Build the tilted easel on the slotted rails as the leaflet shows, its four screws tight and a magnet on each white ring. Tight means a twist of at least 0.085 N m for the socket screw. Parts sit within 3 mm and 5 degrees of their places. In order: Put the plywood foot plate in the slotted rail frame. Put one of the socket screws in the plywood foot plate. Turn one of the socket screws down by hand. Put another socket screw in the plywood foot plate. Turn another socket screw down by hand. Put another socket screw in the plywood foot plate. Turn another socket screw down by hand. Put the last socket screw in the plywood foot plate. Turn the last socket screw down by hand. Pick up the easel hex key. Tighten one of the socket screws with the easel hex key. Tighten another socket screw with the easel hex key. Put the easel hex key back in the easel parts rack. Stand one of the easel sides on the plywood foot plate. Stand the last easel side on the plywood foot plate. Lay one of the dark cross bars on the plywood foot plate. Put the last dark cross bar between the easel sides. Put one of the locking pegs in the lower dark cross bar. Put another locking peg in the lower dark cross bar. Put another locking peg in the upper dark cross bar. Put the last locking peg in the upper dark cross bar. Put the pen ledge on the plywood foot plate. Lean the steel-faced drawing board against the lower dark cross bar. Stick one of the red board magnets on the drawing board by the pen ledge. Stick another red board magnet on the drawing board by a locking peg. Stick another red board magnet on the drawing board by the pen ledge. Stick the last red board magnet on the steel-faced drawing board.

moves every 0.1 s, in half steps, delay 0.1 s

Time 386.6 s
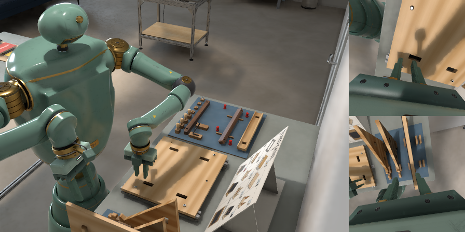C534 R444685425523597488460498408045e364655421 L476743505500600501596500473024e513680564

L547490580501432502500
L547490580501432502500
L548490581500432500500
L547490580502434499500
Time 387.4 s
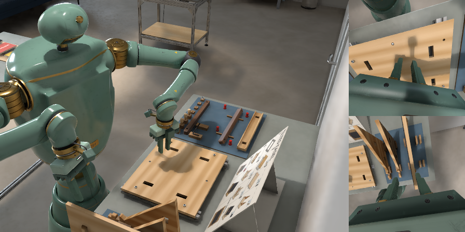C534 R444685425523597488460498408045e364655421 L496739538499600500575501566024e520671603

L545494581503434500500
L541496582503434500500
L535498584500434500500
L532500583502432499500
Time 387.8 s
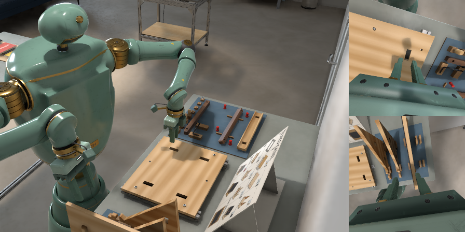C534 R444685425523597488460498408045e364655421 L506738556499600500534501594024e515667623

L532498581502432499500
L535498581503434500500
L535500584501434502500
L534500587500432500500
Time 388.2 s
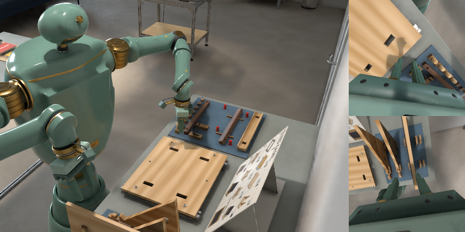C534 R444685425523597488460498408045e364655421 L513738573499600500485500599024e506664640

L534500587502432499500
L536498585502434499500
L536498583500434500500
L535500581500434500500
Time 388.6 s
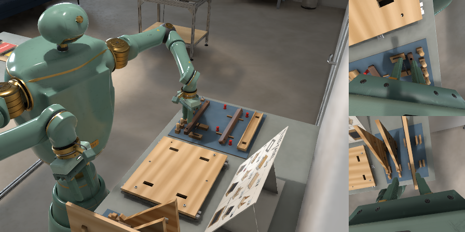C534 R444685425523597488460498408045e364655421 L520737591499600499439500580024e494660653

L535500584503432500500e459494528
L530500585503434500500
L527500587502434499500
L525500591500434500500
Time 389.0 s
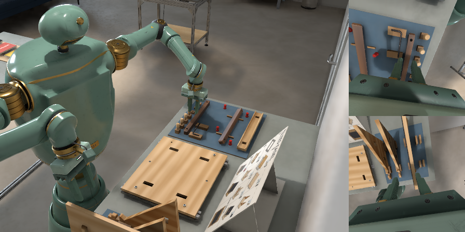C534 R444685425523597488460498408045e364656420 L527738607499600499411499546024e485658659

L522502591500434500500e466494518
L522500591502434499500
L524500589502434499500
L521500589500434500500
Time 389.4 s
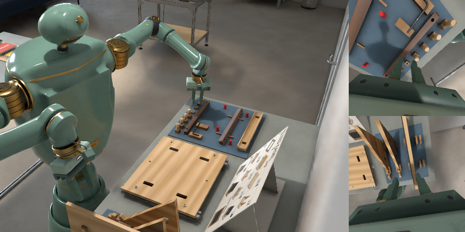C534 R444685425523597488460498408045e364655420 L533738628500600499400500492024e477655664

L521498589500434500500e485498506
L523496588503436500500
L524496587503434500500
L522498583502434499500
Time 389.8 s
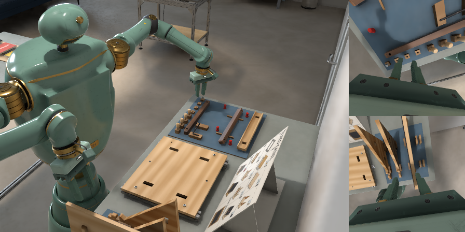C534 R444685425523597488460498408045e364655420 L538738647499600499416499446024e474654665

L519500583502436499500e503504500
L518504581502438499500
L518514574502446499500
L509538546500468500500
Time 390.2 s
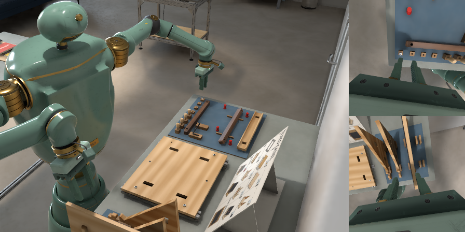C534 R444684425523597488460498408045e364654421 L542738664500600499450500414024e476655664

L503552518
L500548503502500499500
L498532501
L498514501
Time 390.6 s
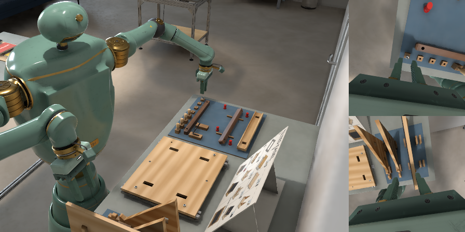C534 R444685425523597488460498408045e364655421 L543748668500600500458500409024e481657662

hold
hold
hold
hold
L499508498
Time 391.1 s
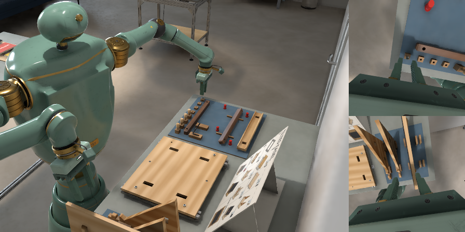C534 R444685425523597488460498408045e364655421 L543749668500600500458500409024e481657662

L499518496
L500522497
L500520497
L499520498
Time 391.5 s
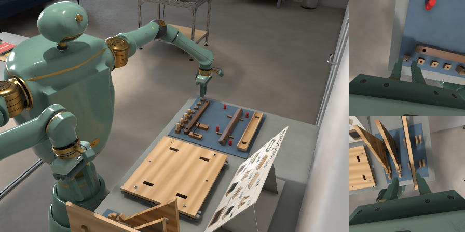C534 R444685425523597488460498408045e364655421 L543752668500600500458500409024e483658661

L500518500
L500512500
hold
hold
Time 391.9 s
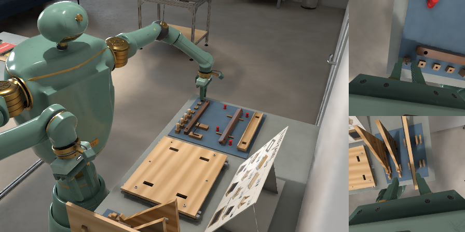C534 R444685425523597488460498408045e364655421 L543756668500600500458500409024e485659659

hold
L498498501500500500495
hold
L500500500500500500495
L500500500500500500495
hold
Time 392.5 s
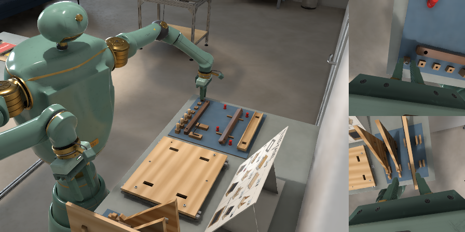C534 R444685425523597488460498408045e364655421 L543756668500600500458500409019e485659659

L500498500500500500496
hold
L500500500500500500497
hold
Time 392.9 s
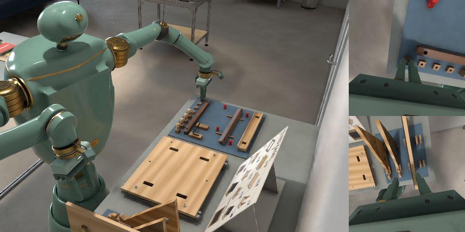C534 R444685425523597488460498408045e364655421 L543756668500600500458500409010e485659659

hold
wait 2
L497490500
L499478498
L500466497
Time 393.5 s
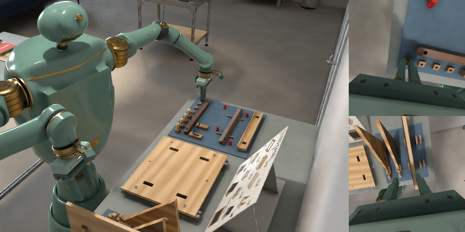C534 R444685425523597488460498408045e364655421 L543755668500600500458500409009e485659660

L502456493
L508440484
L511428474
L506434458
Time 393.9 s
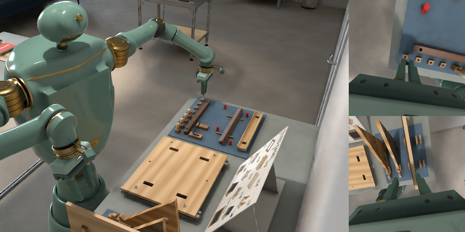C534 R444685425523597488460498408045e364655421 L544746666500600500458500409009e481656662

L497452442500502500500
L484474428500504500500e482494509
L471492417500506500500
L468500414498506501500
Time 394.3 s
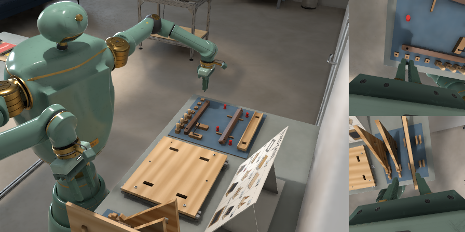C534 R444685425523597488460498408045e364654421 L543735654501600501456501410009e477653664

L469502411498506501500
L470502410498506501500
L469502411498508501500
L467500412498508501500e511506494
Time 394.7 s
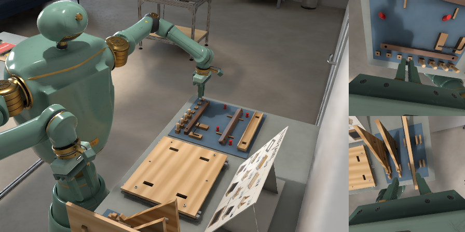C534 R444685425523597488460498408045e364654421 L537735636501600501453501412009e476652664

L467498415500506500500
L470500415499506498500
L468502414498506501500
L470504415498506501500
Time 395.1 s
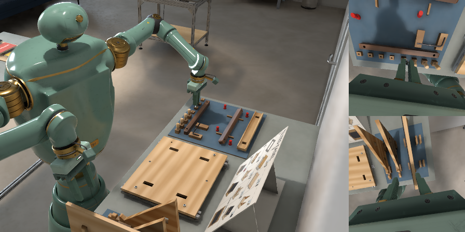C534 R444685425523597488460498408045e364655421 L530736618502600500448501415009e480653662

L471504417498506501500
L466506418498506501500
L458512419500508500500
L453514420500508500500
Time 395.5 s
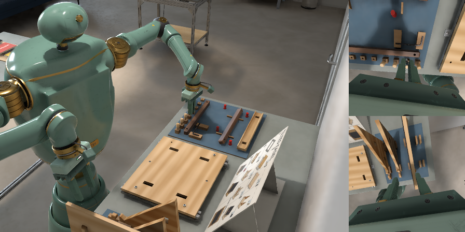C534 R444685425523597488460498408045e364655421 L523737600501600500445500417009e488655658

L453514423500506500500
L453514423498506501500
L453512423498506501500
L452514421500508500500e552528442
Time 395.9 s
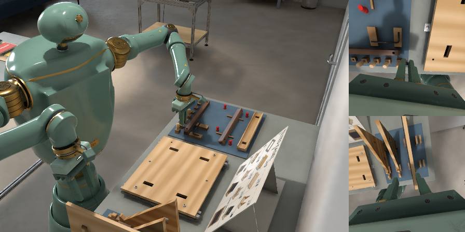C534 R444685425523597488460498408045e364655421 L513740583501600500440501420009e497661650

L453514423
L465510439499504498500
L476508461498504501500
L490502483
